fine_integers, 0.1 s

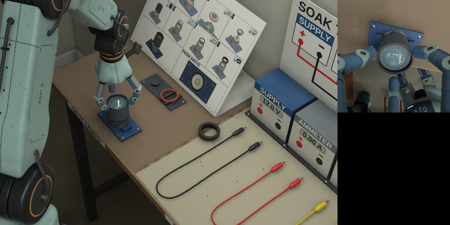R 413 -91 100, 0 0 -100, -88 -47 0, 60, tips 0 -38 147, 34 20 146, -32 18 147. Base. Camera -595 -373 1169, 67 9 -73, 14 -99 0
41280,-9091,10044,26883,-16194,-3,6019,0,-3783,14680,3437,1954,14637,-3196,1849,14677,0,0,0

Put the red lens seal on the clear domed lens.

41281,-9092,10043,26883,-16194,-3,6307,0,-4007,14675,3456,1986,14636,-3470,2012,14673,11,-3,0
